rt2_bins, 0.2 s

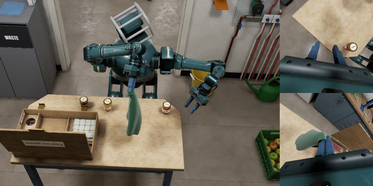R 504 -2 404, 70 -15 -70, 50 -60 63, 2. L 437 327 190, 27 -46 -85, -87 -50 0, 40. Base. Camera 1552 27 1586, -66 1 -75, -2 100 3

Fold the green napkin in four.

0 128 128 127 147 129 106 255 128 128 128 128 128 128 162 128 128 128
